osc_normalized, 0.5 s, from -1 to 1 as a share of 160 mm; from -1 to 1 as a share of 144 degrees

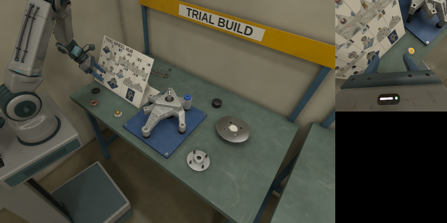R 444 179 197, 45 -31 -83, -54 -84 2, 68. Base. Camera 95 -734 882, 46 50 -73, 74 -67 1

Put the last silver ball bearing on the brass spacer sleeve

[-0.438, 0.207, -0.548, -0.029, -0.050, 0.000, -0.23, 0.000, 0.000, 0.000]
